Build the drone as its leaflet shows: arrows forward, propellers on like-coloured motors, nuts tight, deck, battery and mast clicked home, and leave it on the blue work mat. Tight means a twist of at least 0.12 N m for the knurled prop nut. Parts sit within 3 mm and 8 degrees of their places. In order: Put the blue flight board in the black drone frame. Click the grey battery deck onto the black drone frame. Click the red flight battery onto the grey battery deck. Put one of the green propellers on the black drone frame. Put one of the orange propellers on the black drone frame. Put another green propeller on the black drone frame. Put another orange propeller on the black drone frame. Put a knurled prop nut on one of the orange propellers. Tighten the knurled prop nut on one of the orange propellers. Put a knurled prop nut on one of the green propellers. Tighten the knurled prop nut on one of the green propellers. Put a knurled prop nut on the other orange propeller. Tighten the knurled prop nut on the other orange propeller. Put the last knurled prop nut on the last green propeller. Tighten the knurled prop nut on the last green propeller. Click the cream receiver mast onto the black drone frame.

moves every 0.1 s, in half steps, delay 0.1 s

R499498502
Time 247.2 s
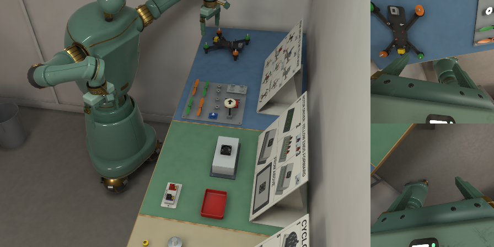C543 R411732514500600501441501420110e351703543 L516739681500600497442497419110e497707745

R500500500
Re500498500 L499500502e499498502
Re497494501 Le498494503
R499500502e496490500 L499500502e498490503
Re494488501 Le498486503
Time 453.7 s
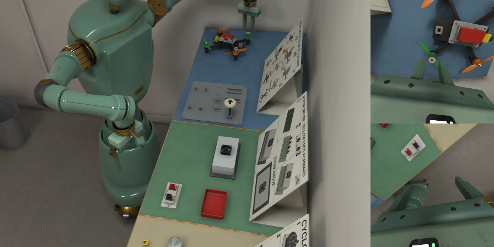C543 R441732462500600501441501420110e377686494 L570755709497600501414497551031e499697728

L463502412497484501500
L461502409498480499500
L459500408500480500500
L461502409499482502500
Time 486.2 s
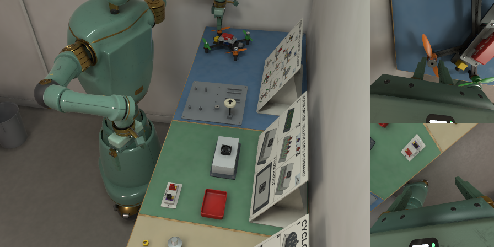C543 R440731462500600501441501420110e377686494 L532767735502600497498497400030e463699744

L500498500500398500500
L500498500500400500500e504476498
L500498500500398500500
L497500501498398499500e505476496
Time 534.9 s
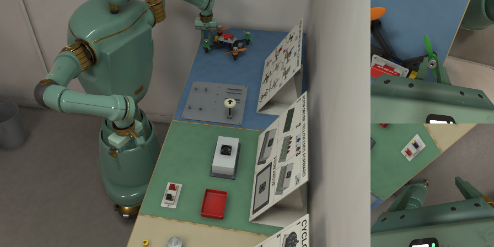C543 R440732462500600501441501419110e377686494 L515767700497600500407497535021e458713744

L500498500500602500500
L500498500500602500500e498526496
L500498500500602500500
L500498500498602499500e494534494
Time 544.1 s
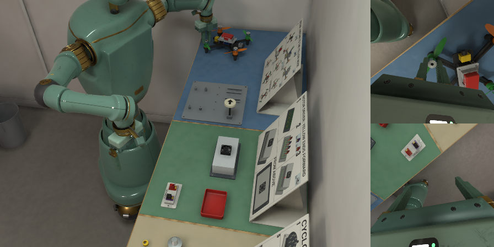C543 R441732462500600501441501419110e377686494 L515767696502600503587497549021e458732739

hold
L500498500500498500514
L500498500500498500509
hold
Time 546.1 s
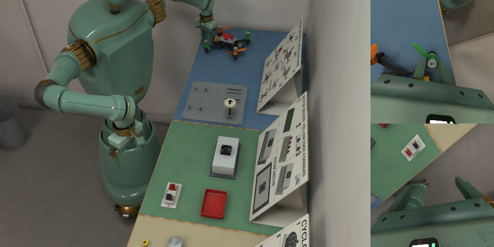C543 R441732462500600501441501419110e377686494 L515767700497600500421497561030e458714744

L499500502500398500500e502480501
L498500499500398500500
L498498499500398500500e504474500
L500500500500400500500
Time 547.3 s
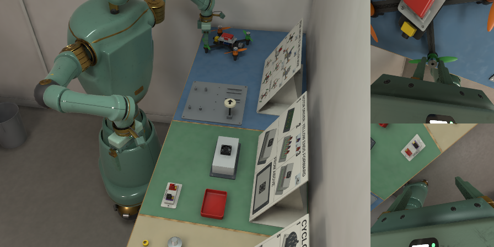C543 R441732462500600501441501420110e377686494 L511767698502600498517498401030e461697744

L500500500498398499500
L500500500500398500500e504482498
L498500499500398500500
L498498499500406500500e501484498
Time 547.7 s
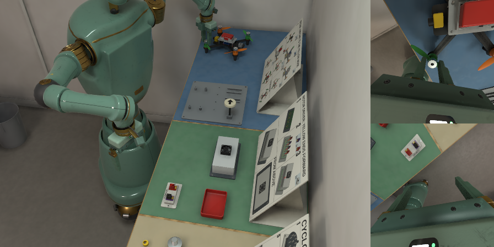C543 R440732462500600501441501420110e377686494 L512768696503600500581497441030e462692744

L499498502500442500500
hold
L500500500500498500500
L500500500500500500495
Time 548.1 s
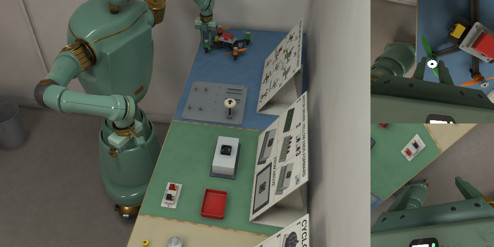C543 R440732462500600501441501420110e377686494 L513767696503600501596497473030e462691744

hold
L499500502500500500495
hold
L500500500500500500495
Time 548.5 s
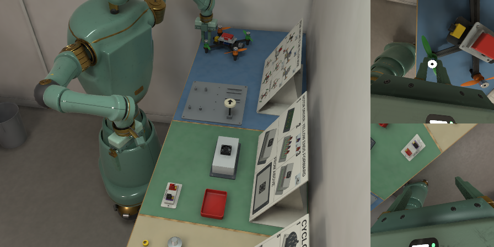C543 R440732462500600501441501420110e377686494 L513767696503600501596497473021e462691744

hold
L500500500500502500495
L500500500500516500500
L500500500500534500500
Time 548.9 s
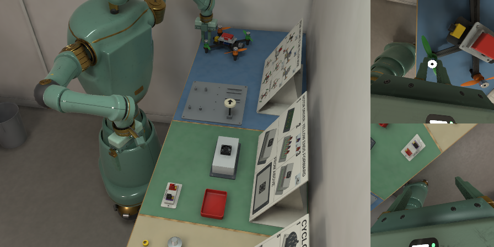C543 R440732462500600501441501420110e377686494 L513767696503600501596497471021e462691744

L500500500500562500504e495514504
L498500499500586500500
L498500499500598500500e495522504
L498500499500600500500
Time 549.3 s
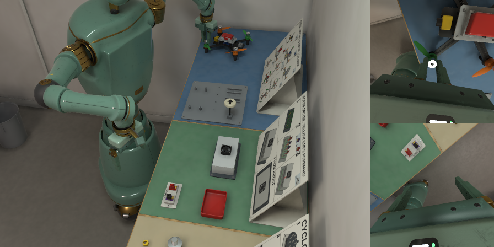C543 R441732462500600501441501420110e377686494 L512767696503600499569497428021e461694744

L498500499500600500500e496524502
L497500501500598500500
L497500501500600500500e494524501
L497500501500600500500
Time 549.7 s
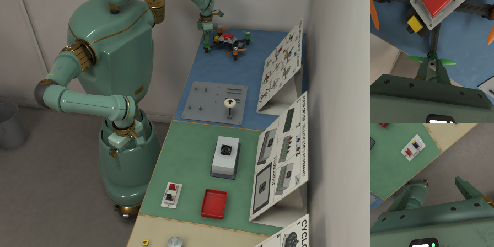C543 R441732462500600501441501420110e377686494 L511767698502600497500497400021e460699745

L500500500499598502500e499522502
L499500502500600500500e498524499
L499498502500600500500e496528500
L499498502500600500500
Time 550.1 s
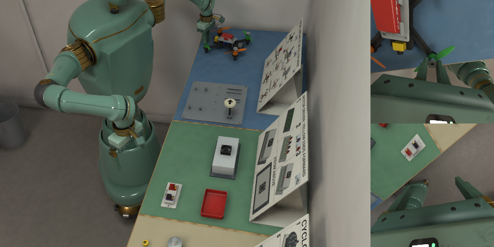C543 R440732462500600501441501420110e377686494 L512767699499600497432497427021e459704745

L500498500500600500500e498526499
L500498500500600500500
L500498500500600500500e498524499
L500500500500600500500
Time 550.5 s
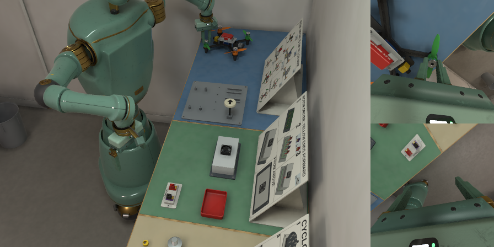C543 R441731462500600501441501419110e377686494 L513767700497600498401497484021e459708745

L500500500500600500500e496528500
L500498500500600500500
L500498500500600500500e499526497
L500500500498592499500
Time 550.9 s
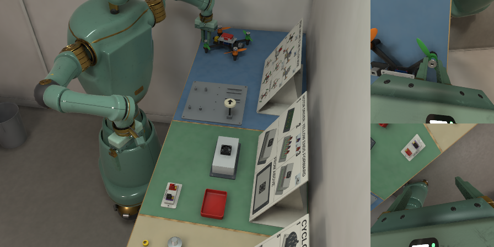C543 R440732462500600501441501420110e377686494 L515767699496600501422497563021e458715744

L500500500498558499500
L502498501501520498500
hold
hold
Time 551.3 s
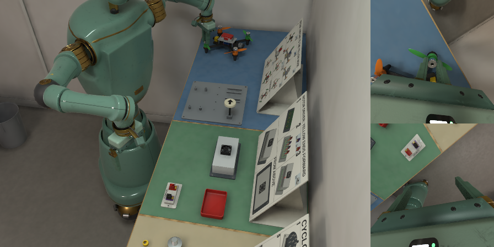C543 R440732462500600501441501420110e377686494 L516768699497600502449497586021e458716744

hold
L500498500500514500490e498510499
L500498500500526500500
L500498500500518500500
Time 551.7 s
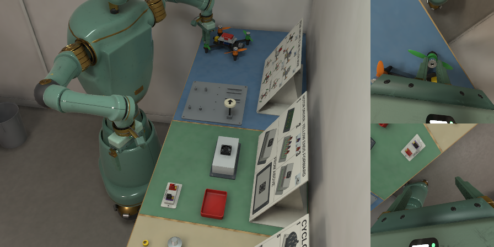C543 R441732462500600501441501420110e377686494 L516767699497600502457497590021e458718744

L500498500500506500500
hold
hold
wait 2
L500498500500514500500
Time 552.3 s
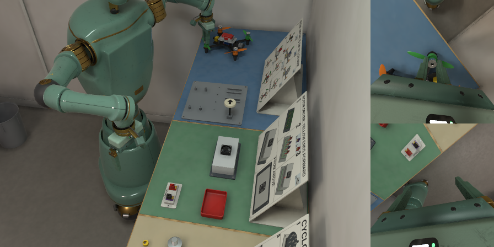C543 R441732462500600501441501420110e377686494 L516767699497600502459497591021e458718744

L500500500500526500500
L500500500498520499500e497510498
hold
hold
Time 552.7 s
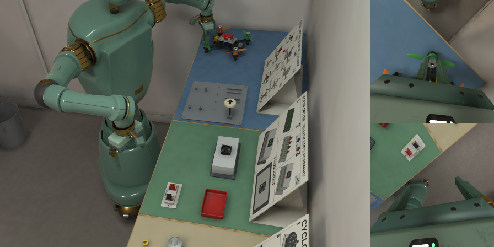C543 R441732462500600501441501420110e377686494 L516768698498600502470497595021e458719743

L500498500500502500500
hold
L500498500500504500500
L500498500500514500500
L500498500500524500500e498510499
L500498500500520500500
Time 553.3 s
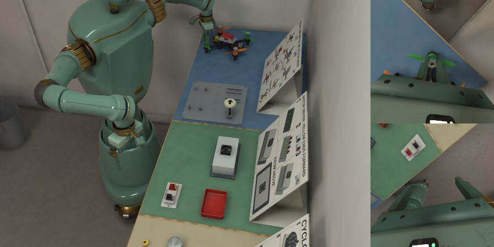C543 R440732462500600501441501420110e377686494 L516768698498600503477497597021e458719743

hold
hold
L498500499500514500500
L498500499500526500500
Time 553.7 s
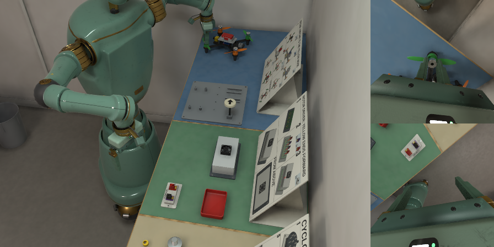C543 R441732462500600501441501420110e377686494 L516768698498600503484497599021e458720743

L500498500500520500500
hold
L500498500498504499500
hold
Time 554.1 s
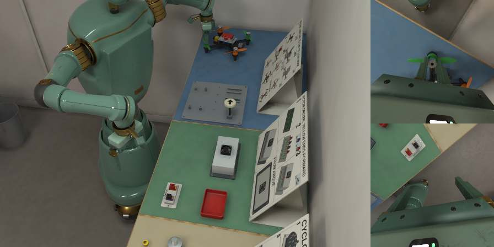C543 R441732462500600501441501420110e377686494 L516768698498600503494497600021e458721743

hold
L500498500500500500514
L500498500500500500510
hold
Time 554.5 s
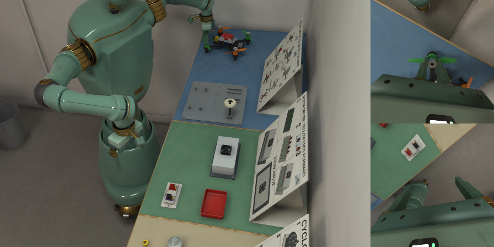C543 R441732462500600501441501420110e377686494 L516767698498600503495497600036e458720743

L498500499
hold
hold
hold
L499490502e504500498
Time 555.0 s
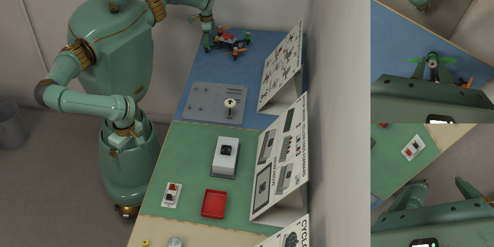C543 R441732462500600501441501420110e377686494 L516767698498600503495497600031e458721743

L499478502e506496499
L500468500
L500464500
L499466502
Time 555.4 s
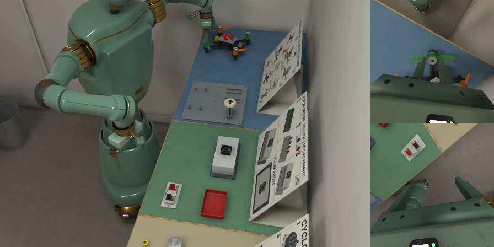C543 R441732462500600501441501419110e377686494 L516761698498600503495497600031e458718743

L499472502
L500482500
hold
hold
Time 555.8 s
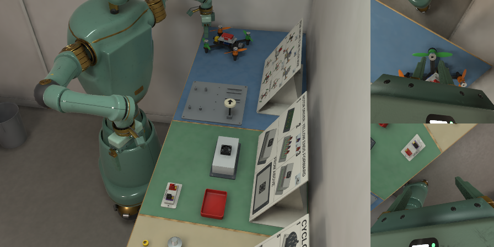C543 R441732462500600501441501420110e377686494 L516757698498600503495497600031e459715744

hold
L499484502
L500466500
L503452488500494500500e521472501
L508446472500488500503e540464497
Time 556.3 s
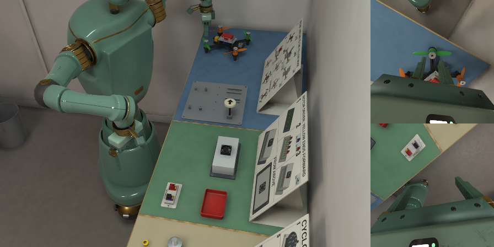C543 R440732462500600501441501420110e377686494 L516753697498600503495497600031e461711744

L514460445500480500500e563458491
L520480420499472502503e586464481
L523494408499470502500e600476469
L523498405500470500503
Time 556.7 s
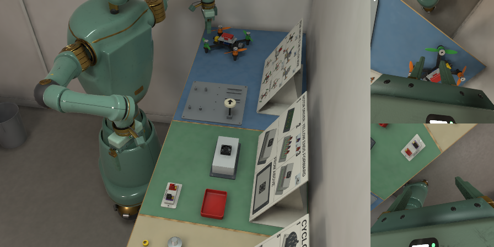C543 R440732462500600501441501420110e377686494 L520745684498600502478497597037e478704740

L522500407500470500500
L523502405498470499504
L523504405498470499500
L523502405498468499504
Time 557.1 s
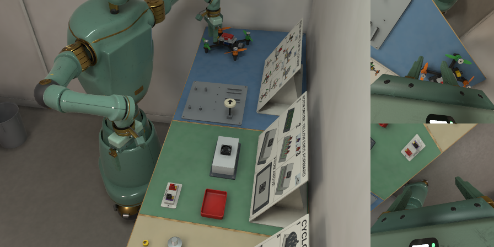C543 R441732462500600501441501420110e377686494 L524746667497600502459497591044e495701732

L519502403498468499500
L515502403500470500503
L512504403500470500500
L512502403498470499504e556494417
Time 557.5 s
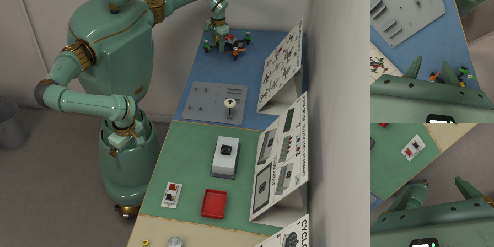C543 R441732462500600501441501420110e377686494 L528746644496600502437496577051e516703710

L511500405499470497500
L511500405499470497503
L509502404498468499500
L511502405498468499504
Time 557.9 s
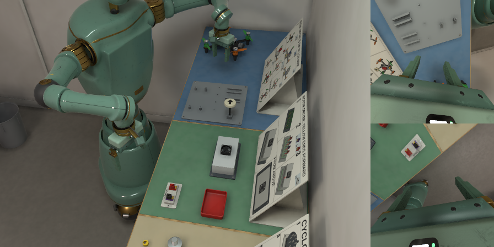C543 R441732462500600501441501420110e377686494 L530747626496600501423496563058e524701695

L511502405498470499500
L509502404498470499500
L509502404499468497500
L509502404499470497500
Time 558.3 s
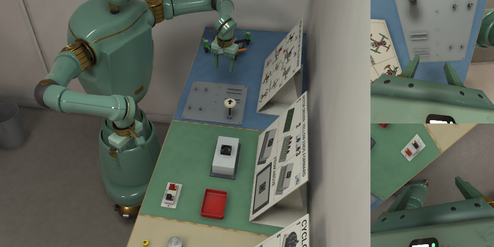C543 R441732462500600501441501420110e377686494 L531748603496600500409496541062e529699670

L509502404498470499500
L511502405498472499500
L511502405498482496500
L510506407
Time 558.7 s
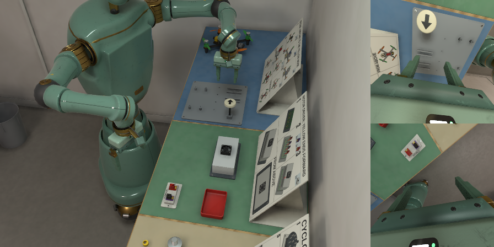C543 R441732462500600501441501420110e377686494 L533748582496600500402496521062e527698649

L509516420
L509528437498500499500
L508534465
L505532489
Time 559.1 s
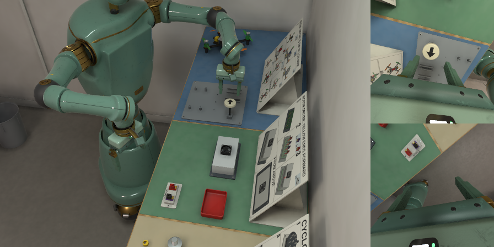C543 R441732461500600501441501420110e377686494 L534753566496600500402496519062e523702635

L503520502
hold
hold
L500498500
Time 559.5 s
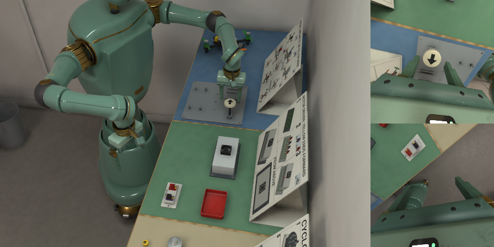C543 R441732462500600501441501419110e377686494 L534757566496600499402497520062e523704635

hold
L500504500
L500510500
L500518500
L499524502500500500497
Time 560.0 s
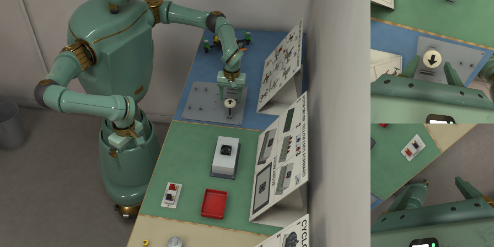C543 R441732462500600501441501420110e377686494 L535758565497600499402497520062e523705635

L499530502
L499532502500500500497
L499532502
L501528503
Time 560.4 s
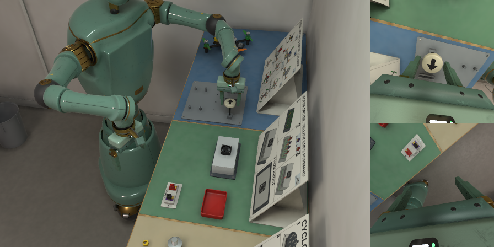C543 R441732462500600501441501420110e377686494 L535765565496600499402497520058e522709635

L499520502
L499514502
hold
hold
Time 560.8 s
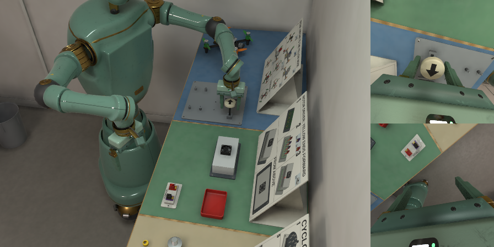C543 R441732462500600501441501420110e377686494 L535770566496600499402497520058e522711635

L500498500500500500460
L500498500500500500460
L499500502498500499490
L499500502498500499490
